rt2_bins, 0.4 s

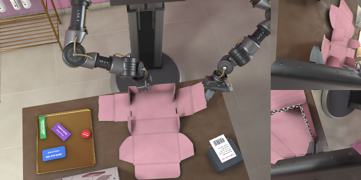R 409 -22 853, 1 30 -96, -100 2 0, 3. L 510 254 892, 41 -38 -83, -2 -91 41, 0. Base. Camera 1203 -71 2391, -46 -1 -89, 6 100 -4

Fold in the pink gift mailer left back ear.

0 128 130 124 118 128 128 255 126 84 154 131 128 128 255 128 128 128
